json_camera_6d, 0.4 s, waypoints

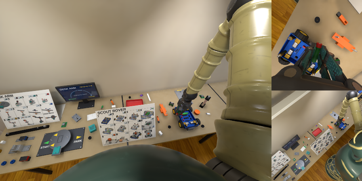R 364 176 893, 0 67 74, -52 -63 57, 17. Base. Camera 1674, 0 -68 -74
{"arm": {"position": [0.364, 0.176, 0.893], "rotation": [-0.852, 0.386, -0.354, -0.524, -0.634, 0.569], "gripper": 0.017}, "base": [0.000, 0.000, 0.000]}

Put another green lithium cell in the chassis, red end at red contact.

{"arm": {"position": [0.441, 0.215, 0.900], "rotation": [-0.979, 0.149, -0.138, -0.203, -0.724, 0.659], "gripper": 0.000}, "base": [0.000, 0.000, 0.000]}
